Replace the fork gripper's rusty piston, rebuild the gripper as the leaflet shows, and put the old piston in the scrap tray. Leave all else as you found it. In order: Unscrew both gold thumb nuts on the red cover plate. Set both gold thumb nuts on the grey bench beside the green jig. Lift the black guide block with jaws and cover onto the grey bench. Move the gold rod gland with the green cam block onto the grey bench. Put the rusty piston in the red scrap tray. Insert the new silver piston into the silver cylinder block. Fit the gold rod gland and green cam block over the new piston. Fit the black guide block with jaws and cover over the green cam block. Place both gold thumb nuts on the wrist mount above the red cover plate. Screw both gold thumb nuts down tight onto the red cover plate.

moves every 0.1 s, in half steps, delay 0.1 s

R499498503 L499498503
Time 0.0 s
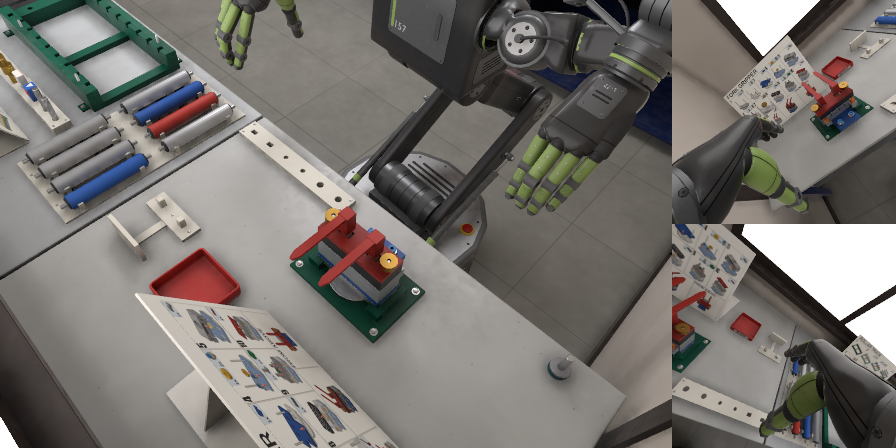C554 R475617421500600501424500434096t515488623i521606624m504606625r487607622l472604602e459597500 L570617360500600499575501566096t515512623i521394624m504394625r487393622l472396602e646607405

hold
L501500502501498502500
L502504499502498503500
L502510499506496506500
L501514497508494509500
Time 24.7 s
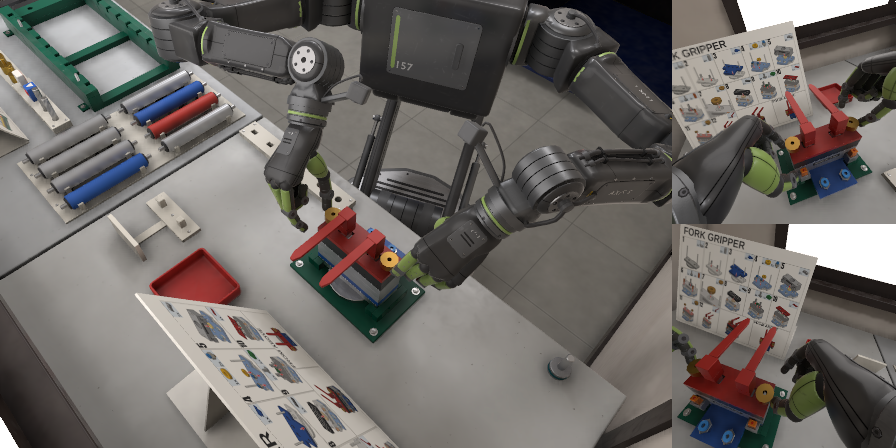C554 R494655370531590469430500429019t513524624i516572626m506543574r490540566l479539559e434626446 L530654347468590530569500573022t515480624i515429625m506457574r490460566l478461560e630634378

R501498521t502499500 L500498484i501500500
R500498507t502496501 Li500497500
Li499496501
hold
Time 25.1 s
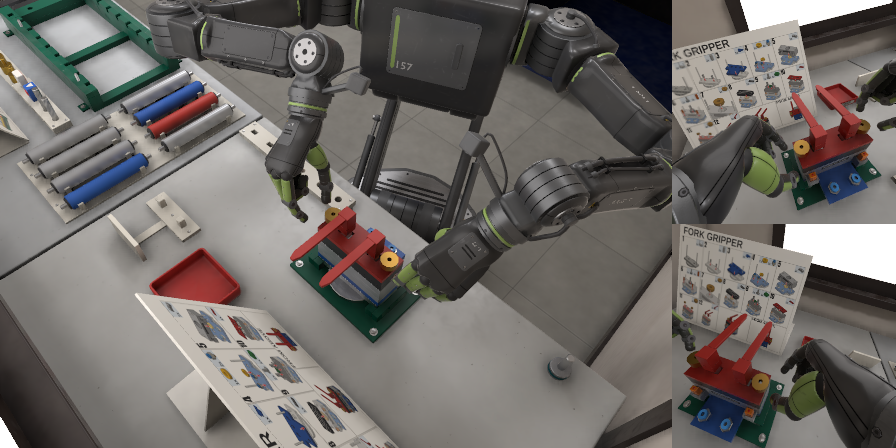C554 R494655373531590469430500429020t515522624i516572626m506543574r490540566l479539559e434626447 L530654344469590530569500572022t515480624i516429625m506457574r490460566l478461560e629634378

R518498510t500499500 L483498491
R546498526t500499500 L455498475e450490486
R548498523 L451498480
R528498500 L472498503
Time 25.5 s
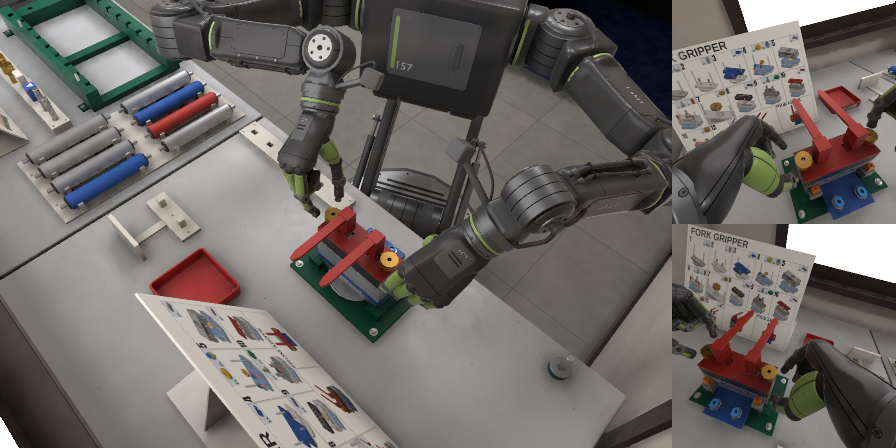C554 R501655376531590469430500429022t515521624i516572626m506543574r490540566l479539559e437625443 L523654341469590530569500572023t515480624i515427626m506457574r490460566l478461560e621632376

R510496485 L491496519
R508496482 L495498524
R510498482 L493500523t505499501
R514498485 L487500522t507498501
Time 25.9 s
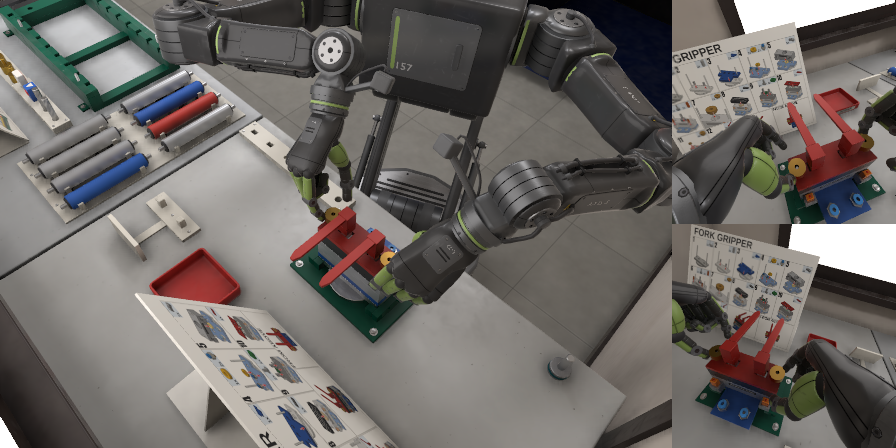C554 R502655373531590469429500429024t515521625i514577626m506543574r490540566l479539559e439625441 L522654344469590530569500572025t510482624i515427626m506457574r490460566l478461560e621632376

R517500490 L482498517t508497501
R520500495i501494499 L479498512t509494500
R505498488i501492499 L493498520t507491499
R477498469i501491499 L523496535t505489499
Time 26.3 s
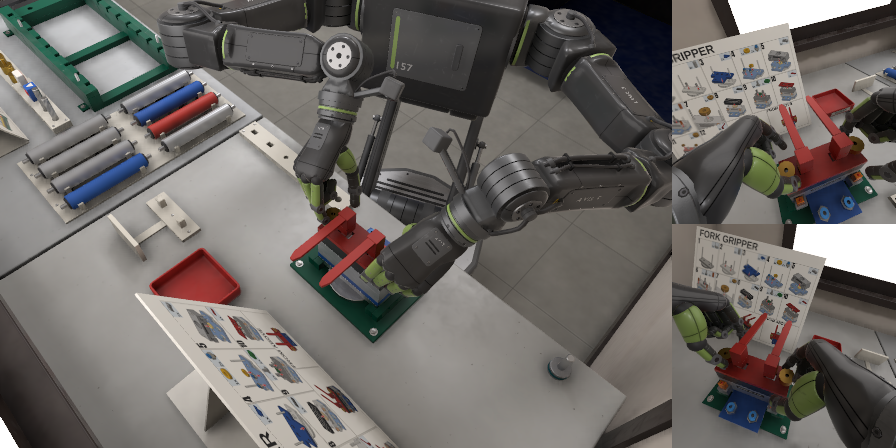C554 R505655370531590469430500429024t515521625i515575625m506543574r490540566l479539559e441625438 L519654347469590530569500572025t518482625i515427626m506457574r490460566l478461560e620632375

R465498472i501493499 L538496533t501493499
R474498495i499500500 L529498511t497501500
R483498510i499503501 L518498494t496503500
R482498513 L517500490
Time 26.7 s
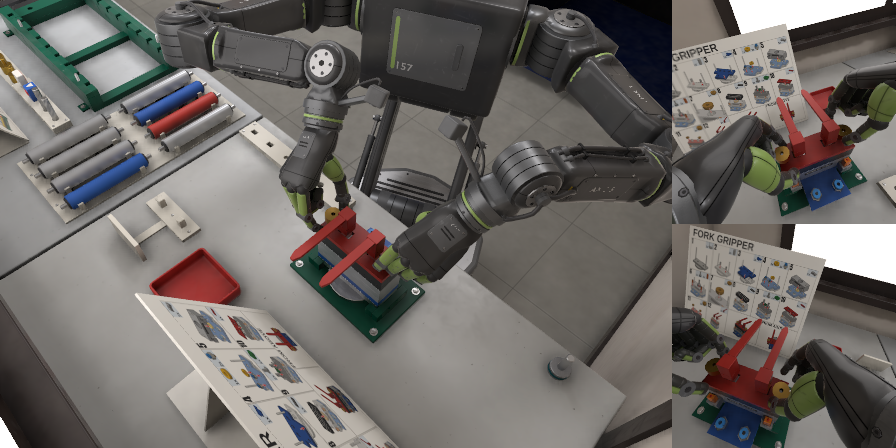C554 R499655367531590469430500429025t517518625i515571625m506543574r490540566l479539559e438626441 L525653350468590530569501572022t517478624i515424626m506457574r490460566l478461560e627633377

R480498509t497504499e487498517 L518500492i500504499
R480498505e489496516 L520500498t499501500i500506499
R481498500t497507499 L521498504
R481498495t498509499 L519498509i500508498
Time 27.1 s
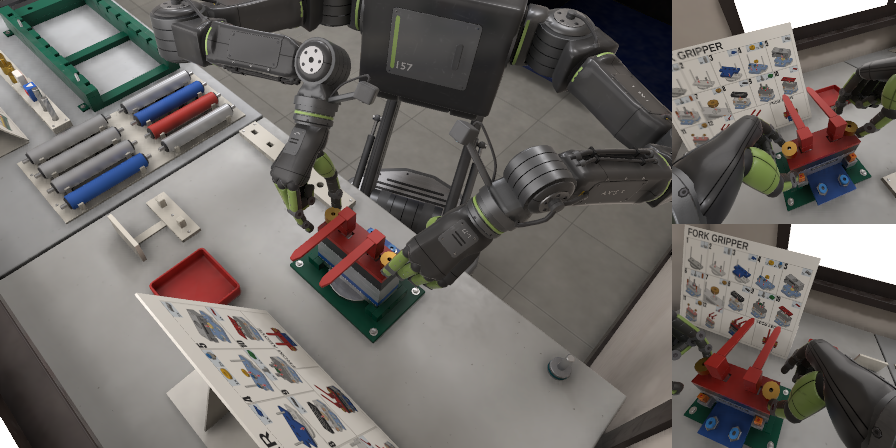C554 R496655368531590469430500429028t515515625i515573626m506543574r490540566l479539559e437625443 L528654349468590529569501573025t515479624i515422626m506457574r490460566l478461560e629633378

R485498506t499510499 L513500499i501510498
R494498529t501510499 L504500475i502511498
R516498546t502507499 L483500459i502508499
R546498547t502499500 L454498457i500499501e440490482
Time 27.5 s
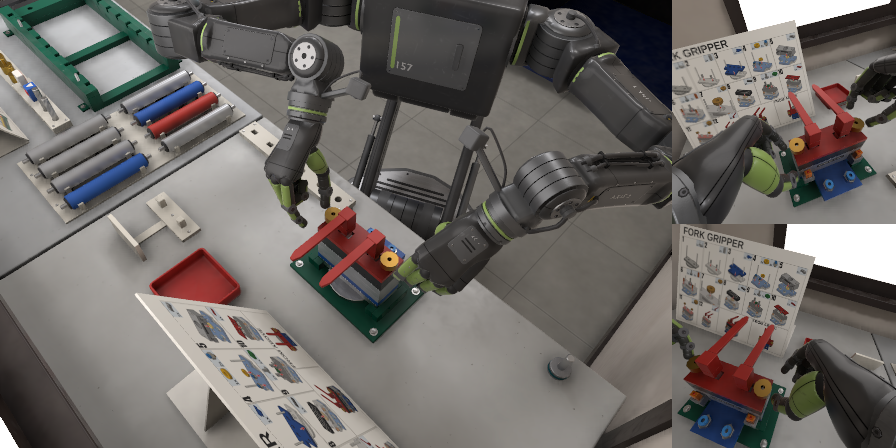C554 R495655373531590469430500429018t513525624i515573626m506543574r490540566l479539559e434625447 L529654344468590530569500572020t515479624i516432624m506457574r490460566l478461560e628634377

R550498529t502496501 L450498474i499496501
R528498500 L472496500i499496501
R511498484 L491498519
R508496482t500499500 L496498525
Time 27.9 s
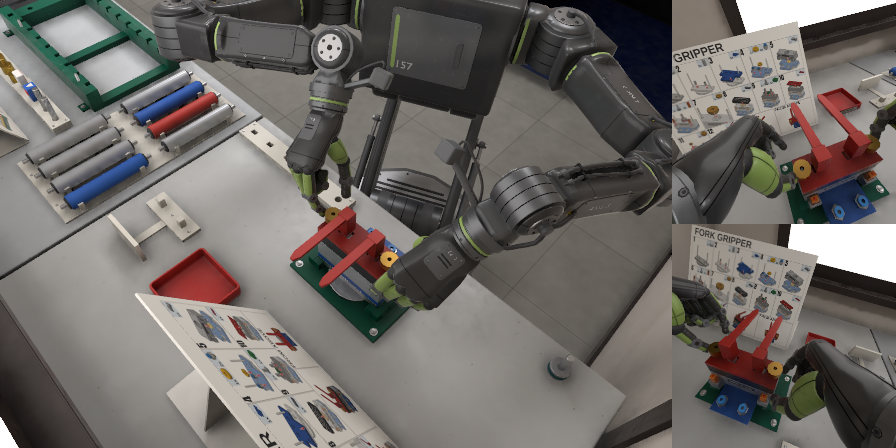C554 R502655375531590469429500429022t515521624i514574626m506543574r490540566l479539559e438624442 L523653342469590530569500572022t511479624i515428625m506457574r490460566l478461560e621632376

R510498482t500499500 L493500523t505500500
R514498485i502497499 L487500522t507500501
R517498490 L482498517t509498501
R520498495i502494499 L478498513
